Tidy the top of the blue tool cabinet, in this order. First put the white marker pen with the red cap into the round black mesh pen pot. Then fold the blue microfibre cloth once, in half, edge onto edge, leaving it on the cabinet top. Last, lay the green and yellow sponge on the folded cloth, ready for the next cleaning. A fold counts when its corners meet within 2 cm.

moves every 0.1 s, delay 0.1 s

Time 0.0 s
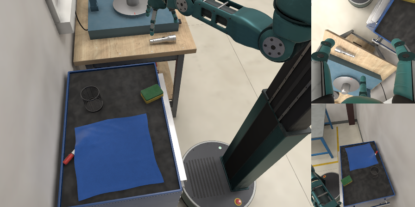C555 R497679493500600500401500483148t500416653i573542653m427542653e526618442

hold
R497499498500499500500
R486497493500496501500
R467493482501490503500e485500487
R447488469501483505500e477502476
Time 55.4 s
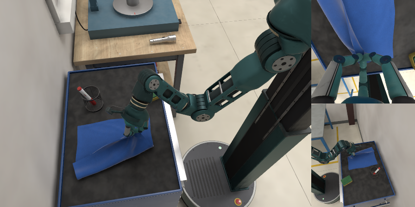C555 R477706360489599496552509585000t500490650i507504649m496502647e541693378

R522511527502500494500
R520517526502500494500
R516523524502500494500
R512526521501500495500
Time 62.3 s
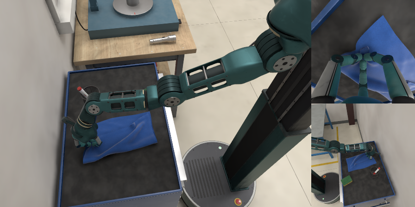C555 R430727355500600500582500557005t500489648i509505648m491505648e509659372

R500500500i474485479
Rt500520487m526485479
hold
R500501500
hold
R500500500
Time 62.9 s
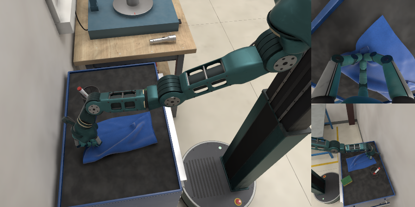C555 R430727355500600500582500557004t500489648i509505648m491505648e509659372

hold
hold
R500501500
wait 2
R499496501500500501500
R498492502499501502500
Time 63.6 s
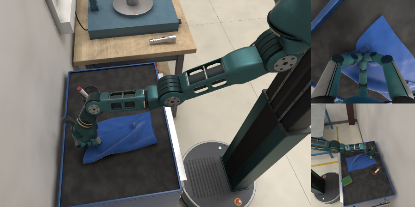C555 R430727355500600500582500557004t500489648i509505648m491505648e509659372

R497490504499501503500
R496489506500500503500
R496490508500500503500
R496492508499501503500
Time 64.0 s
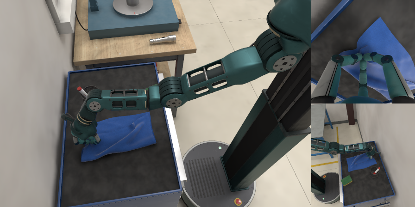C555 R429723357496600500582503557004t500489648i509505648m491505648e511662374

R497496505
hold
Rt500521487
hold
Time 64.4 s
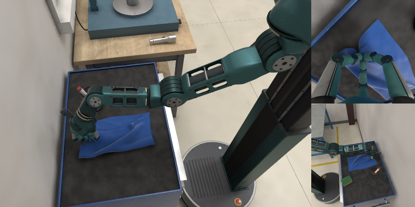C555 R428722359494600499583506556004t500489649i509505648m491505648e511663375

hold
R500503500
R499507500
R499510500
R498509501
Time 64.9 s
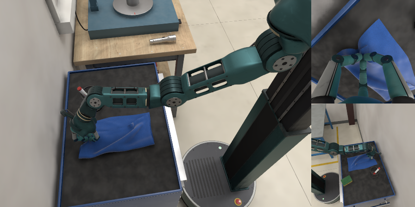C555 R427723359494600499583506556004t500489649i509505648m491505648e511662375

R499506500t500514492i482489487m518489487
Rt500500499i497498498m503498498
Rt500490503i509505503m491505503
R500500500t500489504i511506504m489506504
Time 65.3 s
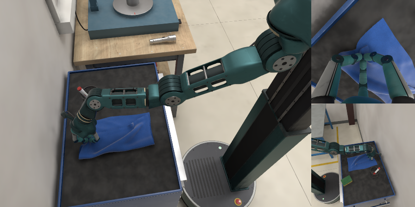C555 R427725359494600499583506556007t500487649i510506649m490506649e510661375

Rt500489504i512507504m489506504
Rt500496501i506503502m495503502
Ri501501500
R500499500t500501500
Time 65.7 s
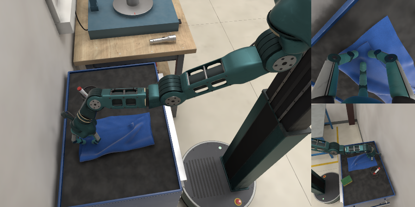C555 R427726359494600499583506556030t500477653i520512653m480512653e510661375

R501499500t500501500m501500500
R501498500
R501494500
R500489500
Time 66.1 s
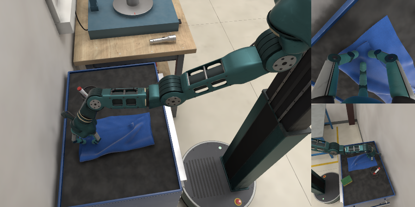C555 R427725359494600499583506556028t500478653i520511652m481511653e511662375

R501485500
R501483500
R501486500
R501491500
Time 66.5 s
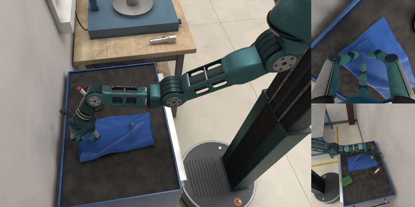C555 R427719359494600499583506556028t500478653i520511652m481511653e511663375

R501495499
hold
R500500500
hold
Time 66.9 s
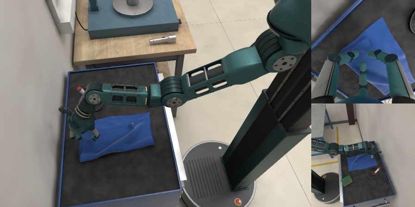C555 R428717359494600499583506556028t500478653i520511652m481511653e511663375

R500501501
R501505501500504498500
R502511503500508496500
R501515502501510496500
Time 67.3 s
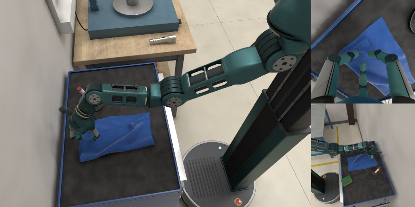C555 R428718359496600499585504553028t500478653i520511652m481511653e511662375

R501516502501509497500
R501515500500505498500
R500512501500502499500
R499507501
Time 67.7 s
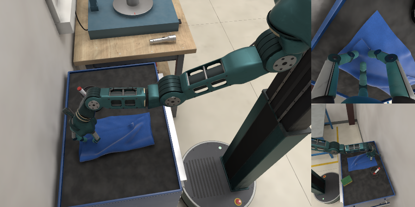C555 R429724360500600500590500544028t500478653i520511652m481511653e510660374

hold
hold
hold
hold
hold
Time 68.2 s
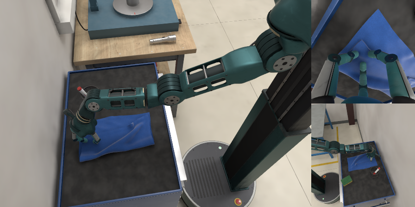C555 R428726360500600500590500544028t500478653i520511652m481511653e509659374

hold
R500501500
hold
R500501499
hold
Rt500503500i497498500m503498500
Rt500508497i490494496m511494495
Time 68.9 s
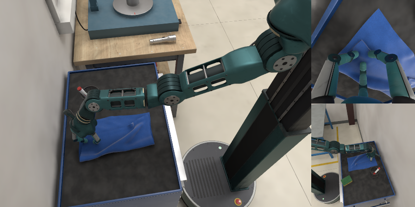C555 R428726360500600500590500544027t500478652i519511652m481511653e509659374

Rt500517492i480488489m521488488
Rt500520490i476486485m525486484
Rt500521488i476486482m524486481
hold
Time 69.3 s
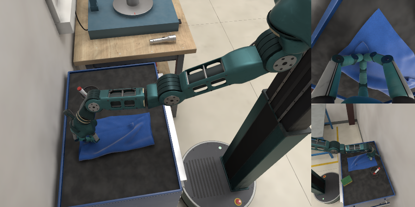C555 R428726360500600500590500544001t500491647i508505647m493504647e509659374

Rt500518489i477486482m524486481
Ri476486481
Rm525486480
Rt500519488
Ri475486480m525485479
hold
hold
Rt500520487m526485478
Ri475486479
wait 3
R498496503500500502500
R496492506500500503500
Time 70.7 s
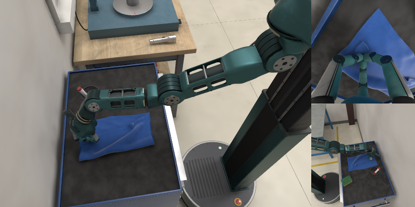C555 R428726360499600500590501544000t500491648i508504648m493504648e509660374

R495493510500500504500
R493495513499500504500
R493497514499501504500
R494497513500501504500
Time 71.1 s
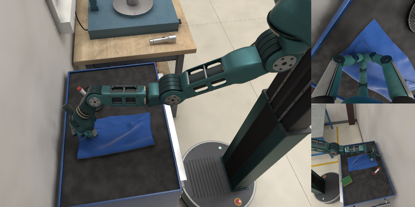C555 R425723365494600499590506544000t500491648i508504648m493504648e510661377

R496499508
R499500503
hold
hold
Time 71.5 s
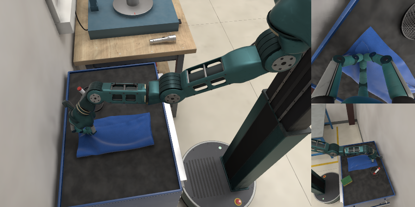C555 R424723367492600499590508543000t500491648i507504648m493504648e510662378

hold
R498500506500500501500
R496500512500500503500
R494500516500500504500
R494501516500500503500
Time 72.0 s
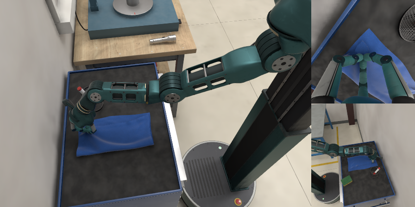C555 R423723370489599499590510543000t500491648i507504648m493504648e511663380

R494503514500500503500
R495505512500500503500
R498504507
R499501502
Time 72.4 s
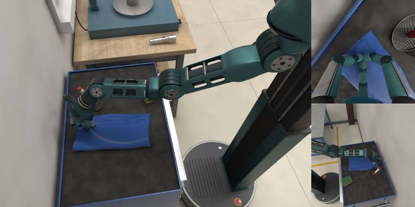C555 R421724375485599499589514543000t500491648i507504648m493504648e510661382

R500500500
hold
R501499499
R502495496
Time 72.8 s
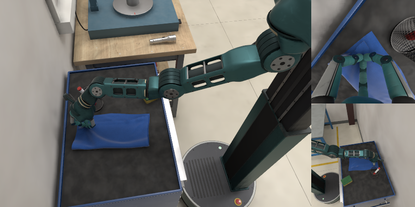C555 R420725376485599499589514543000t500491648i507504648m493504648e510662382

R503490492
R505484489500500498500
R506480487500500497500
R507477487500500496500
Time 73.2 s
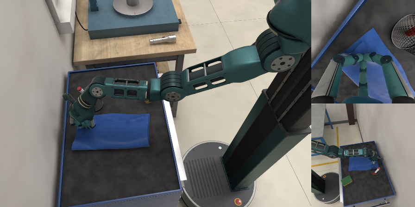C555 R422721373486599499589513543000t500491648i507504648m493504648e512664381

R508476488500500495500
R507474489500500495500
R507475491500500495500
R505478493
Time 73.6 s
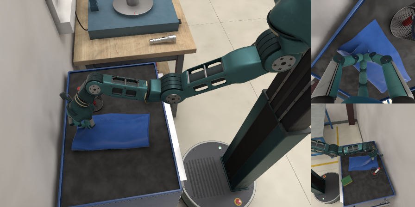C555 R425709368492600499590507543000t500491648i507504648m493504648e511662378

R504483494
R503491497500500499500
hold
hold
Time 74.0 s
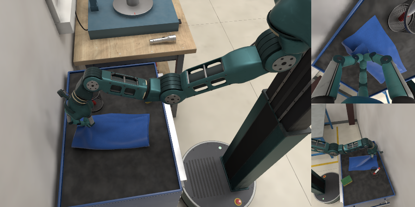C555 R427703366495600499590505543000t500491648i507504648m493504648e510661377

hold
hold
hold
R498502507501500501500
R495505514503500501500
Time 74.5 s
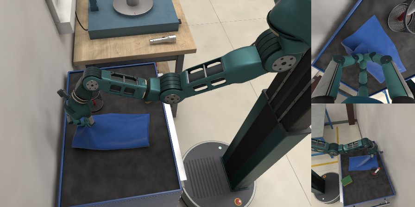C555 R427704367494600500590505543000t500491648i507504648m493504648e510661377

R493508518507501503500
R493509519510502505500
R494511515512502506500
R494511511514502506500
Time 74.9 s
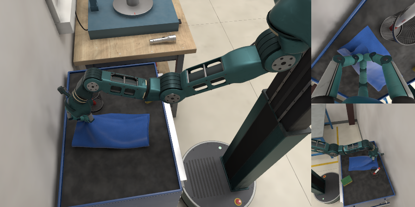C555 R424708375489599513591505542000t500491648i507504648m493504648e511663378

R494511509515502506500
R495513509514502506500
R495518510514502506500
R494521510512502506500
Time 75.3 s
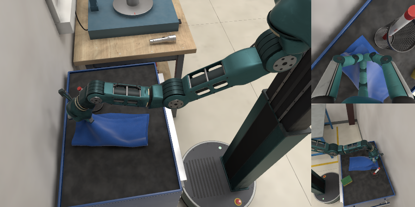C555 R421712379482594530591505541000t500491648i507504648m493504648e513665375

R495523509508501504500
R496523507
R497520505i475485479
R498515503
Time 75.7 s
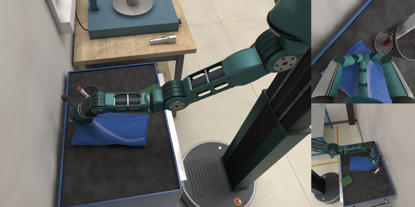C555 R419723383478589539592505540000t500491648i507504648m493504648e513666373

R499508501
hold
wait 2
Rt500520487
Rt500513493i482490487m518489487
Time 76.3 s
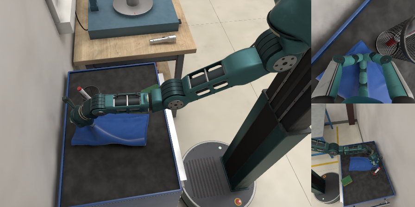C555 R419725383478589539592505540000t500491649i508504648m493504648e513665374

Rt500499500i498499498m502499498
R500499500t500489504i509505504m490506504
Rt500487504i511506504m488507504
Rt500488503i511507504m487507504
Rt500496501i505503502m494503502
Rm499501500
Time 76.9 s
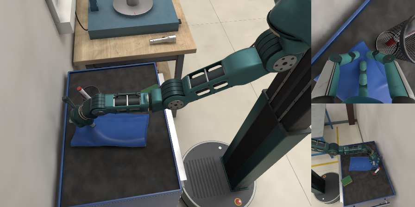C555 R419724383478589539592506540026t500478653i518511653m481511652e513665374

hold
Ri499500499
hold
R501499500
R501497500
R502493498
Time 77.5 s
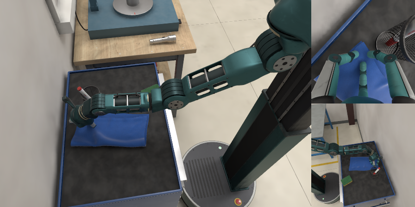C555 R419724383478589539592505540026t500478653i518510652m482511652e513666374

R503487496
R507482493498499500500
R511478490495499499500
R515477488492499498500
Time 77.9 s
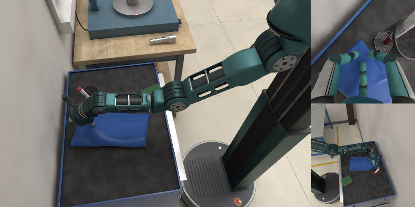C555 R421718381477590537591506541026t500478653i518510652m482511652e516670373

R517478488490498497500
R517481490490498497500
R513485492492499497500
R507492495495499498500
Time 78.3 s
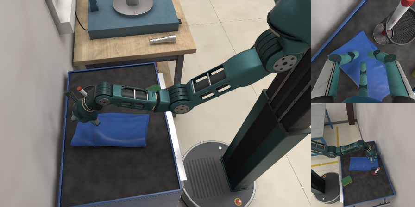C555 R428709376479595524590509542026t500478653i518510652m482511652e519674375

hold
hold
hold
R512502503498501499500t500499499i501501500m499500500
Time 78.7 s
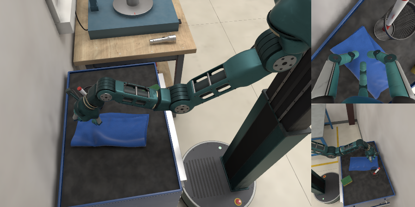C555 R429708375481596521590509542026t500478653i518510652m482511652e519674375

R524504505496502497500
R536507507494502495500t500499500
R543506508493502495500
R549508508493501494500
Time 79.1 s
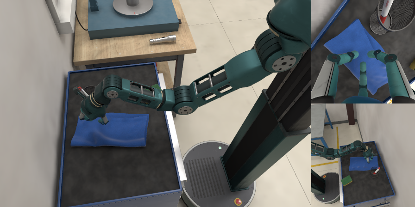C555 R440710377485598516591507540028t500477652i519511652m481511652e527682378

R552508507493501494500
R552509507493501493500
R551509507493500493500
R548510507494499494500
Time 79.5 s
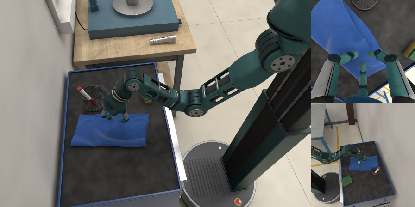C555 R462713380493600506592504538028t500477653i519511652m481511652e540692382

R544512507495499495500
R531519504497499496500
R517525502
R506523501499500498500
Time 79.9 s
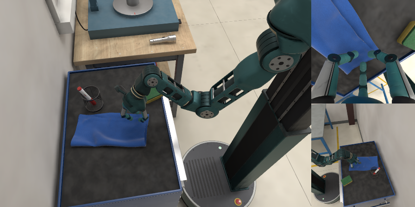C555 R477720383499600500592501539028t500477653i519511652m481511652e551697384

R501517500
R499509500
hold
hold
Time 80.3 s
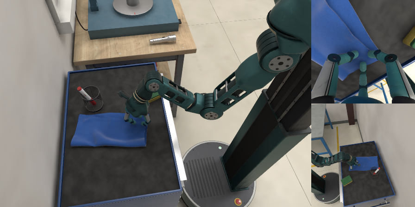C555 R478726383500600499592500539028t500477653i519511652m481511652e553698384

R501500500
hold
hold
hold
